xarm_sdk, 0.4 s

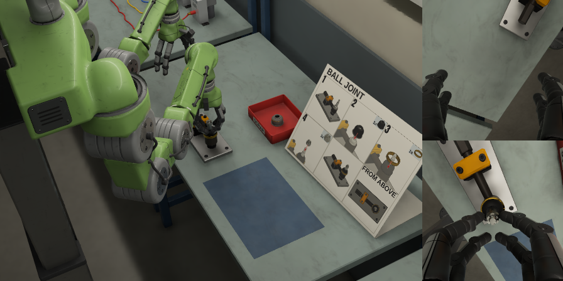R 418 189 112, 0 0 -100, 92 -40 0, 21, tips 18 -19 147, 18 18 147, -18 11 147, -18 -10 147. L 442 480 181, 0 0 -100, -91 -42 0, 126, tips 18 74 146, 18 -74 146, -18 -74 147, -18 74 147. Base. Camera -70 -1061 1260, 27 69 -67, 90 -43 -8
right.set_servo_cartesian([417.6, 188.9, 112.3, 179.9, 0.0, 66.5])
right.set_gripper_position(144)
right.move_thumb(18.2, -19.0, 146.6)
right.move_index(18.4, 18.3, 146.7)
right.move_middle(-18.4, 10.9, 146.6)
right.move_ring(-18.4, -9.8, 146.9)
left.set_servo_cartesian([442.2, 479.8, 180.9, -179.9, 0.0, -65.2])
left.set_gripper_position(850)
left.move_thumb(18.0, 74.1, 146.5)
left.move_index(18.4, -74.3, 146.5)
left.move_middle(-18.4, -73.8, 146.8)
left.move_ring(-18.4, 73.8, 146.6)
base.move(0.0, 0.0, 0.0)

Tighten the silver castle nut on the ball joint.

right.set_servo_cartesian([417.8, 188.8, 112.3, 179.9, 0.0, 66.5])
right.set_gripper_position(62)
right.move_thumb(18.2, -11.1, 143.6)
right.move_index(18.4, 5.9, 142.2)
right.move_middle(-18.4, -2.5, 140.9)
right.move_ring(-18.4, 5.3, 140.7)
left.set_servo_cartesian([442.3, 479.8, 180.8, -179.9, 0.1, -65.2])
left.move_thumb(18.1, 74.0, 146.5)
left.move_index(18.4, -73.8, 146.6)
left.move_middle(-18.4, -73.1, 146.9)
left.move_ring(-18.4, 73.7, 146.7)
base.move(0.1, 0.0, 0.0)
